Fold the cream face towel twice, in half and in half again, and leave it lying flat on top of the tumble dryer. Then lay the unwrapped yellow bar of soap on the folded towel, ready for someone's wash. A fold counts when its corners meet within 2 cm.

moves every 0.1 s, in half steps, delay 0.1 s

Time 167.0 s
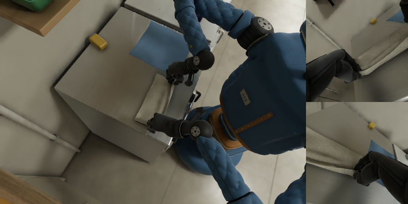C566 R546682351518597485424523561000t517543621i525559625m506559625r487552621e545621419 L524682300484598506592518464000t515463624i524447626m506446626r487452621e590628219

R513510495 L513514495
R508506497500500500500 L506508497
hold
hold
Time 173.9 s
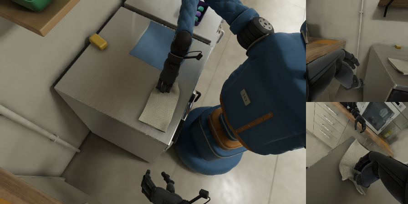C566 R536685348499600498458497409003t518543619i525561623m506564623r486565621e566626445 L522684253484569570598522501043t517483623i526423624m506423624r485423621e626649191

R499498494t502517492i499485495m500493498r500496500
R499498494t502518492m500493498r500496500
R501498494i499485495m500493498
R500500496t502519492i499484495m500493498r500498500
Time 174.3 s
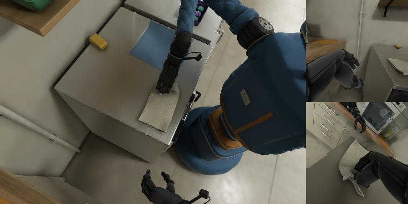C566 R536685346499600498458497409002t518543619i525561623m506562623r486560621e565626444 L522684253484569570598522501043t517483623i526423624m506423624r485423621e626649191

R498500496i499483494m500492498r500498500
R499500494t503520491r500498500
R500500496t503521490i499482493m500491497r500498500
R500496498r500498500
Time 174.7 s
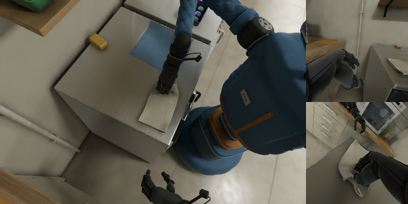C566 R535685345499600498458497409001t518543620i525561624m506561624r486558621e564626443 L522684253484569570598522501043t517483623i526423624m506423624r485423621e626649191

R499478492
R494460481i498481493r500498500
R489448473t503522489m500491496
R485444466
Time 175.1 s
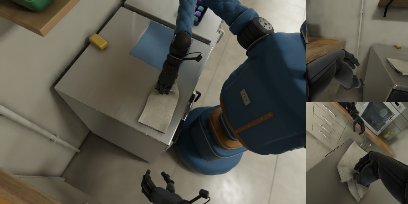C566 R534680342499600498458497409001t518543620i525561624m506560624r487556621e561623440 L522684253484569570598522501043t517483623i526423624m506423624r485423621e626649191

R484446462e470466465
R484448460
R484454462t503523489m500491496
R487462466
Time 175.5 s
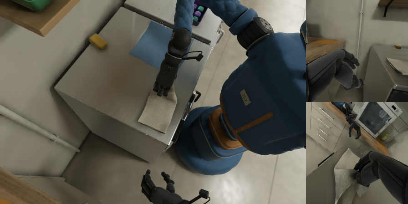C566 R530668334499600498458498409001t518543620i525560625m506560624r487555621e555616433 L522684253484569570598522501043t517483623i526423624m506423624r485423621e626649191

R492478479i498481492r500499500
Ri498480492m500490496
R502496500
hold
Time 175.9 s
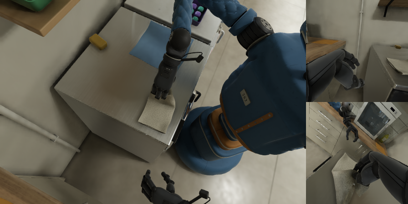C566 R528665330499600498458497409001t518543621i525561625m506560624r487555622e553615430 L522684253484569570598522501043t517483623i526423624m506423624r485423621e626648191

Rt503523488r500499499
Rm500490496
hold
hold
R497504488498498502500t503524488r500499500
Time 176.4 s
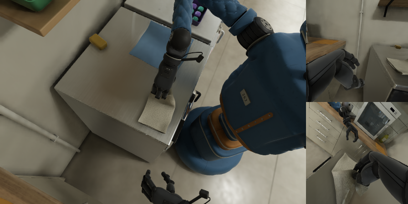C566 R528665330499600498458497409001t518543621i525561625m506560625r487554621e553615430 L522684253484569570598522501043t517483623i526423624m506423624r485423621e626648191

R491508473496498502500
R490514463494500501500i498479492
R490518461494500503500
R490524463494500503500
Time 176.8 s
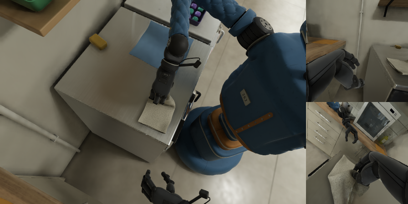C566 R526668323498600494458493409001t518543621i525560625m506560625r487554621e550616425 L522684253484569570598522501043t517483623i526423624m506423624r485423621e626649191

R491530467494500503500i498479491m500489495r500499500
R493534473496500504500e483512474
R494534477496500504500e486514480
R496530483494500503500e490518485
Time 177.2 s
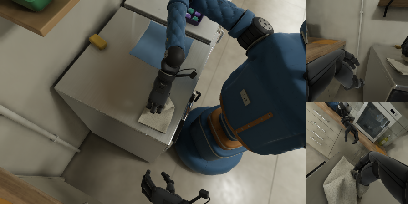C566 R524676316495599490459489410000t518543621i525560625m506559625r487554621e546619420 L522684253484569570598522501043t517483623i526423624m506423624r485423621e626648191

R497524490494502503500
R500512496t503525488
hold
hold
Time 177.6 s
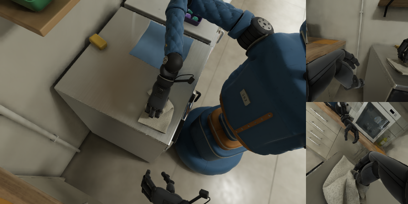C566 R523679315494599488458486410000t518543621i525560625m506560625r487554621e545621419 L522684253484569570598522501043t517483623i526423624m506423624r485423621e626649191

R502498502
Rr500499500
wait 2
R502500502
hold
R502498502
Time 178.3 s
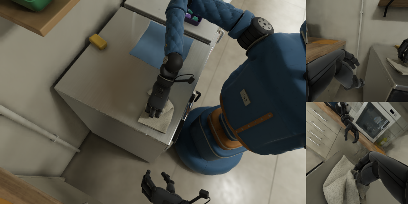C566 R523679315494599488458486410000t518543621i525561625m506560625r487553621e545621419 L522684253484569570598522501043t517483623i526423624m506423624r485423621e626649191

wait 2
R507478511
R512456523502500498500
R516446536504500498500
R517446544504500498500
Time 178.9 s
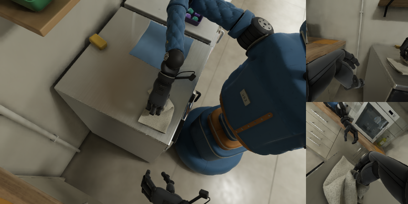C566 R524674319495599489458488410000t518543621i525561625m506560625r487553621e548618424 L522684253484569570598522501043t517483623i526423624m506423624r485423621e626649191

R523456553504500496500
R526472559504500496500
R528494561504500498500e537506550
R528512561504500498500e537514546
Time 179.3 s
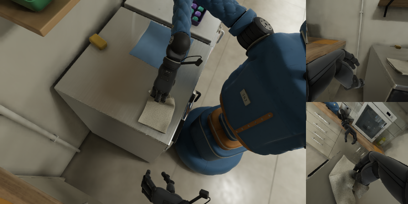C566 R529666330496600492458491410000t518543621i525561625m506560625r487553621e556618435 L522684253484569570598522501043t517483623i526423624m506423624r485423621e626649191

R526530557504500498500e536520542
R523542553504500496500
R519550546504500496500
R516554538504500498500
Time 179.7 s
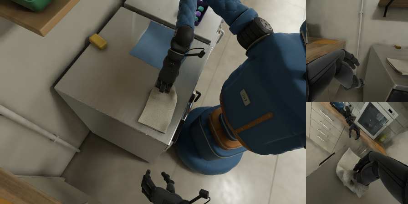C566 R534674343498600494457494410000t518543621i525561625m506560625r487553621e564623443 L522684253484569570598522501043t517483623i526423624m506423624r485423621e626649191

R511548527504500498500
R508538519504500498500m500489495
R508522515t502517492i499483493m500492496r500501500
R509506513t500502499i499493497m500497498r500505500
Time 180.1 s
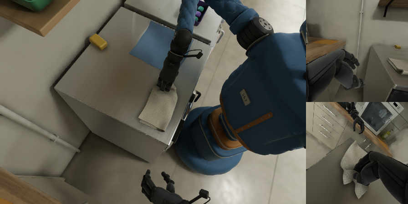C566 R536683348499600497457497410001t518543621i525561625m506560625r487553621e567626446 L522684253484569570598522501043t517483623i526423624m506423624r485423621e626649191

R507498511t499487502i500504499m500505499r499507499
R507498511t499490502i500500499m500501499
R507498511t499484502i501506500m500506500r499509500
R507498511t500493501i500503500m500504501r500505500
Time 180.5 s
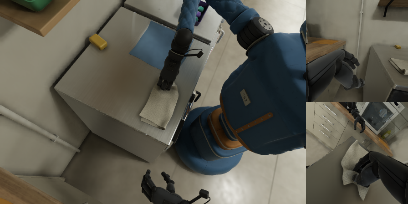C566 R537684350499600497457497410011t517535623i525562624m506562624r486559621e569627448 L522684253484569570598522501043t517483623i526423624m506423624r485423621e626649191

R507496513t500491500i501509500m500510501r499509500
R507494511t500499500i500505500m500505500r500503500
R505480507t500494500i501509500m500510500r499507500
R504464502t500491500i501512499m500512499r499509500
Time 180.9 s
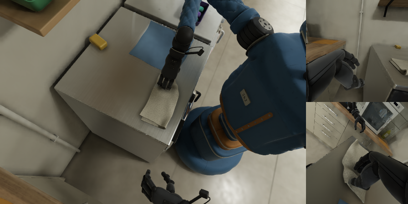C566 R538683353499600497457497410028t517525623i526570625m506570624r486568621e572628450 L522684253484569570598522501043t517483623i526423624m506423624r485423621e626649191

R502452500i501508500m500507500
R500450500i500502500m500501500
R502468500t500498500i500498501
R502488498i500497500
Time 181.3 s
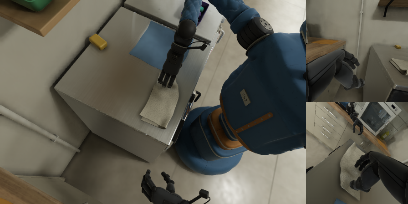C566 R538674353499600497457497410045t517517623i526579624m506578624r485577621e573626450 L522684253484569570598522501043t517483623i526423624m506423624r485423621e626649191

hold
Ri500499500
R502496500 L504496500
R502488500e496494498 L504486500500500502500e501502506
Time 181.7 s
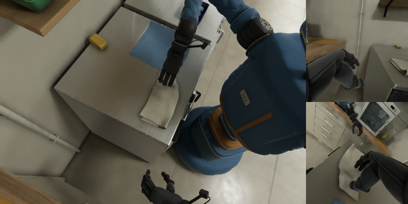C566 R538674353499600497457497410044t517516623i526577625m506577624r485577621e573626450 L522684253484569570598522501043t517483623i526423624m506423624r485423621e626649191

R504472500e498488498 L504468500e507504513
R504456500e500480496 L504452502e508500519
R504446502e500476496 L504446502e506492521
R502444500e498474496 L502444500e504484521
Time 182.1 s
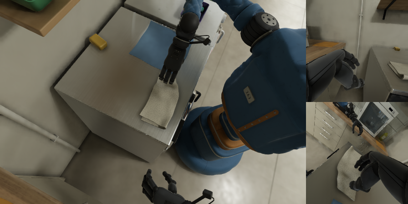C566 R538665353499600497457497410044t517516623i526577625m506577624r485577621e574622450 L523675253483569570597523501043t517483623i526423624m506423624r485423621e628647194

R502448500e499472494 L502448500e502482518
R502454500e499474494 L500456500e500482518
R502460500e499478494 L502462500e500482518
R500462500e499480494 L502462500e500482520
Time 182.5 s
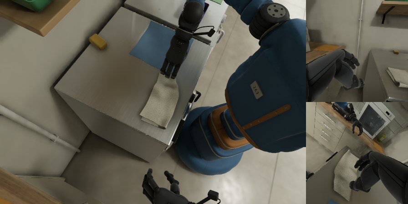C566 R538656353499600497457497410044t517516623i526577625m506577624r485577621e574617449 L523666253483569570597523501043t517483623i526423624m506423624r485423621e629644197

R500468500e499484492 L502468500e500484522
R500482498e497496492 L502484502e498494520
Re497506494 Le497504514
L500500500
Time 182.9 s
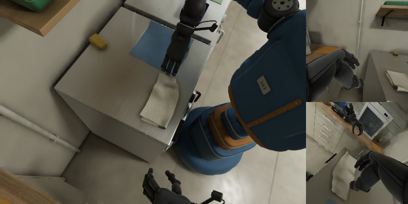C566 R538651353499600497457497410044t517516623i526577625m506577624r485577621e574615448 L523662253483569570597523501043t517483623i526423624m506423624r485423621e629641201

hold
hold
R504498500500504500500 L504496504t500499500r500501500
R498506500500516502500t500505500i500495500m500495500r500495500 L506498517492504503500t500494500i500504500m500505500r500505500
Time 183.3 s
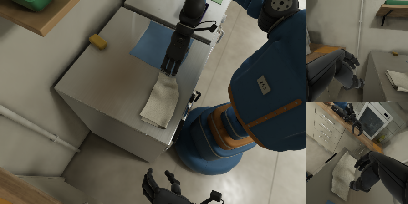C566 R538651353499600497456497410044t517516623i526577625m506577624r485577621e574615448 L522662253483569570597523501043t517483623i526423624m506423624r485423621e629641201

R490514499500530502500 L509500531483506504500t500495500
R486518499500538502500i500495500m500495500 L509500543481508506500t500496500i500504500m500505500r500505500
R486522497500538502500t500504500i500496500m500496500r500496500 L511500549481510506500t499500500i500500501m500499500
R486530495500538502500t500504500m500497500 L512502554481510506500t500493499i500504500m500501500
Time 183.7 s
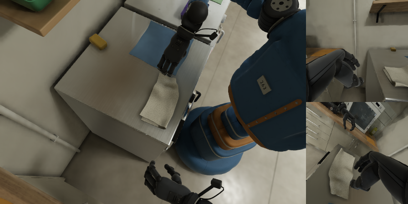C566 R535655353497600498438497422034t517521624i526571625m506572624r485572621e574616448 L524663260484576563596526493034t517478623i526427624m506428624r485428621e628640201

R491534489500538504500t501507499i500496499 L512504558481508506500t500499500i500502500
R501534486500538504500t500501500i500499500 L512504560481508506500t501495499i500504499m500503499
R510532483498538504500t500505499i500497500m500498500 L512504558481510506500t500502501i500501500m500501500
R520530482500538502500t500498500i500501500m500499500 L512504558481510506500
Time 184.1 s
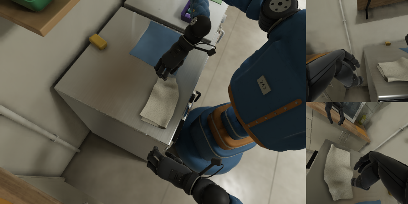C566 R534664350495600498416494446026t517526623i525568625m506569624r485570621e569623442 L526665274484584551594529482028t517474623i526430624m506430624r485429621e623640204

R526526481500538502500i500501500 L514506558481510506500
R530522479500538504500m500501500 L514506558481510506500t500501500i500499500
R530520479500538504500 L516510556481508506500
R530520479500538502500e467542436 L518514556481508506500
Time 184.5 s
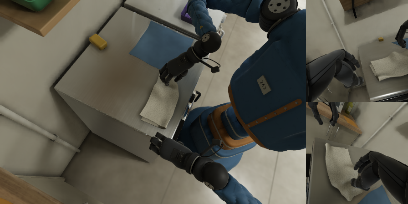C566 R540670346492600499404492472028t517524623i526569624m506569624r485570621e563633431 L528667286484590540591529471031t517477624i526429625m506429624r485429621e617641209

R530520481500538502500 L518518554481510506500
R526516483500538502500 L517518548481510506500
R524514484500536502500e479528433 L518516542483510506500
R520510486500530502500e462472444 L517514532485508506500
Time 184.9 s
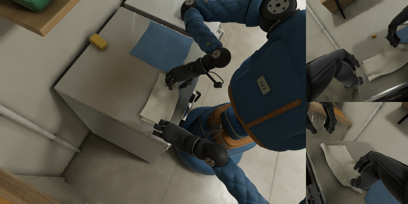C566 R545674342491600501400491500028t517524623i526569624m506569624r485570621e557641417 L532672296482594528587529461031t517477624i526429625m506429624r485429621e613643214

R513506489500526502500e447424450 L514512524485506504500
R511504495500526500500e451412451 L510510519488506503500
R511504495500530500500e458412439 L508508517494504503500
R511504493500532500500e465418430 L510508515
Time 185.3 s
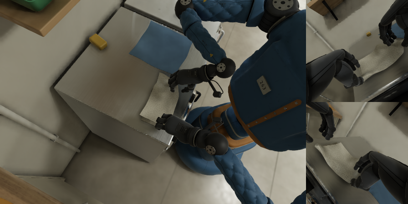C566 R547676340490600502402490518028t517524623i526569624m506569624r485570621e549629409 L533674300480596521585527455031t517477624i526429625m506429624r485429621e611644216

R509502495500524500500e479446450 L509506509
hold
R502496502500502500500
hold
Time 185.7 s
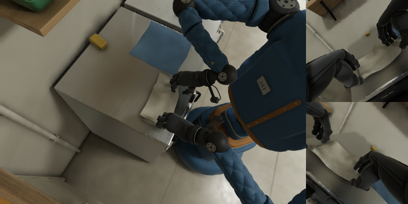C566 R548676340490599503406490531028t517524623i526569624m506569624r485570621e544617399 L534676302480596521585528455031t517477624i526429625m506429624r485429621e611645218

R502498500
R504510498e499494494 L502508500
R504522498e497488488 L504522502
R502528500e497488486 L506530505
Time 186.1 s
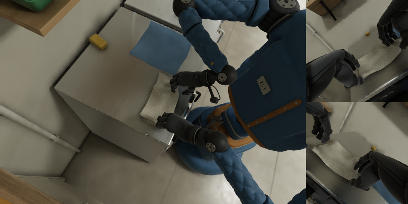C566 R548679340490599504406489531028t517524623i526569624m506569624r485570621e544616397 L535678302480596521585528455031t517477624i526429625m506429624r485429621e611646218

R502528500e495486487 L504528504
R502522500e497494488 L504524504
R502516500i500499500m500499500r500499500e498500496 L504518502t500498500i500501500m500501500r500502500
R500508502t500501500r500495500e502504498 L502510502t500497500r500503500
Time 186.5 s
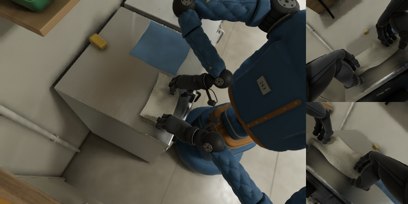C566 R548685340490599504406489531028t517524623i526569624m506569624r485569621e543615395 L535684302480596521585528455031t517477624i526429625m506429624r485429621e613649219

R498502502t501509498i500495499m500497499r501495500 L500500502t501490498i500505499m500502499r500505500
R498500502t500503500i500497500m500497500r500498500 L500496502t500497500i500503500m500503500
R496498502t500502501i500497501m500496501r500497500 L498494502t500496499i500502500m500501500r500503500
R496498502t499500502i500497501m500497501 L498496502t501490498i500506499m500503500r500502500
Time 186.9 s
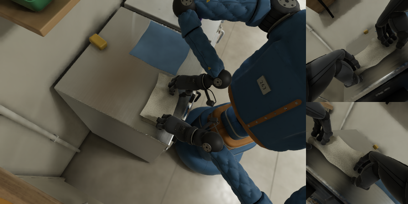C566 R547685340490599504406489531021t517529622i525566624m506566624r486565621e544615395 L534684303480596521585528455022t517471623i525433624m506432624r486434621e612649220

R498498504t500502500i500496500m500496500r500496500 L498496502t500499500i500502500m500503500r500504500
R498498504t500505500i500496500m500495500r500496500 L498496502t500500501i500503500m500504500r500505500
R498498502t500506498i500497499m500499499r501495500 L498496502t499502502i500502501m500504501r500505500
R496498502t501518495i499491497m500496499r500495500 L498496502t499499501m500504501r500504500
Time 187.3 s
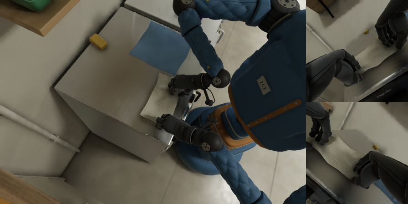C566 R546685340490599504406489531012t517532623i525560625m506561624r486560621e544614397 L533684303480596521585528455016t517468623i525436624m506436624r486439621e612649220

R496498502t503528489i499484494m500493497r500496500 L498494504t500496500i500504500m500505500r500504500
R498496502t504528488i499484494m500492497 Lt500495500i500505500m500506500r500506500
R498496502t503518491i499487495m500494498r500498500 L500496502t500495500i500505500m500506500r501506500
Rt504516491i499486494m500495498r500497500 L500496502t500496500i500505500m500505500r501506500
